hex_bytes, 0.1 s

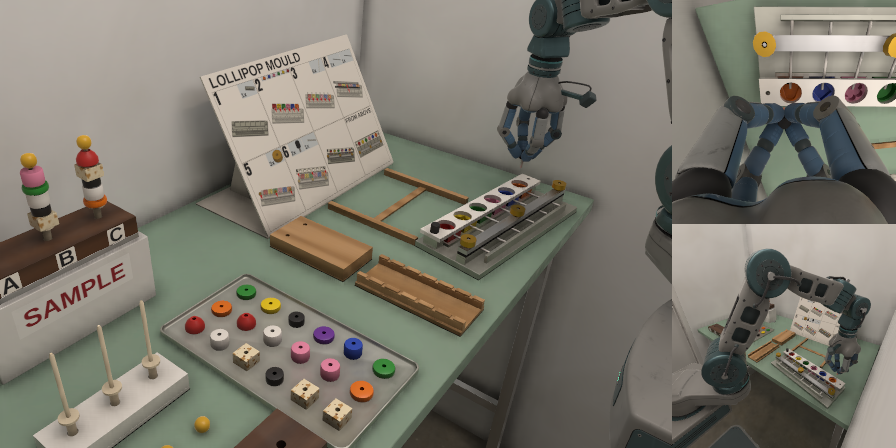R 402 478 1095, 0 100 0, -100 0 1, 10, tips 0 -13 157, 14 0 157, 0 16 157, -15 0 157. Base. Camera 1434, 2 52 85, 100 -4 0

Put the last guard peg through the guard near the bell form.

7D77BA82B800800800FFF800800800800800800800800800800800800800800800
